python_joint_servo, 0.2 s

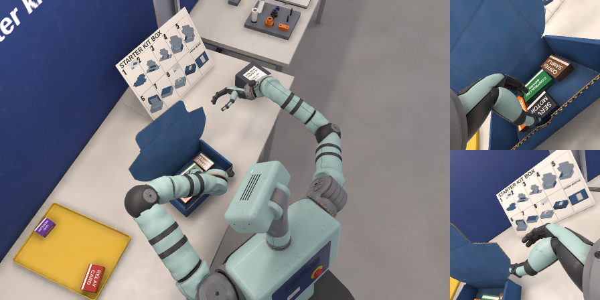R joints 54 63 -17 85 125 -62 67, 643 -239 980, -3 96 -28, 97 -4 -25, 50, tips 13 8 105, 18 71 105, 4 71 105. L joints 131 34 -108 119 91 -88 153, 476 0 868, 5 1 -100, -99 -14 -5, 50, tips 13 -8 105, 18 -70 105, 3 -71 106. Torso joints 145. Base. Camera -58 319 2137, 39 -33 -86, -64 -77 0
right.servo_j([0.941, 1.096, -0.292, 1.478, 2.182, -1.076, 1.166])
right.gripper.move(0.050)
right.move_thumb(0.013, 0.008, 0.105)
right.move_index(0.018, 0.071, 0.105)
right.move_middle(0.004, 0.071, 0.105)
left.servo_j([2.284, 0.598, -1.883, 2.084, 1.594, -1.528, 2.671])
left.gripper.move(0.050)
left.move_thumb(0.013, -0.008, 0.105)
left.move_index(0.018, -0.070, 0.105)
left.move_middle(0.003, -0.071, 0.106)
torso.move(0.145)
base.move(0.000, 0.000, 0.000)

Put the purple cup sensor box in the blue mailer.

right.servo_j([0.943, 1.095, -0.294, 1.478, 2.180, -1.075, 1.167])
right.move_middle(0.004, 0.071, 0.106)
left.servo_j([2.342, 0.699, -1.858, 2.124, 1.659, -1.525, 2.587])
left.move_index(0.018, -0.071, 0.105)
left.move_middle(0.003, -0.070, 0.105)
base.move(0.000, 0.000, -0.001)
